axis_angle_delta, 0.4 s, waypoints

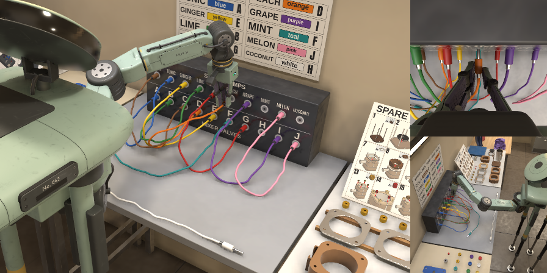R 849 -30 178, 22 0 -98, 0 -100 0, 15. Base. Camera -423 -712 923, 73 43 -52, 53 -85 4

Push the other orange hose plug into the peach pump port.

position: 1.2 0.0 0.0; rotation: -0.08 -0.98 0.15 0.2; gripper: 0.0
base: 0.0 0.0 0.0
